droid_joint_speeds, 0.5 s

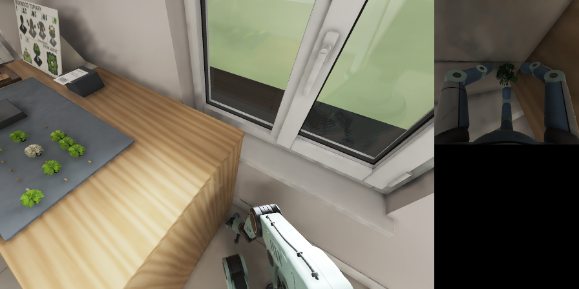R joints 3 114 51 -22 -33 -15, 426 15 33, 52 17 -84, 68 51 52, 56, tips 0 -36 147, 31 18 147, -31 18 147. Torso joints 7. Base. Head -12 50. Camera 100 194 1250, 63 -13 -77, -21 -98 0

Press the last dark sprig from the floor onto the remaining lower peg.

[-0.01, -0.01, 0.01, 0.02, 0.00, 0.00, 0.68, 0.000, 0.010, 0.000, -0.010, -0.006, 0.000, 0.010, -0.006, 0.000, 0.000, 0.000, 0.000, 0.000, 0.00, 0.00]
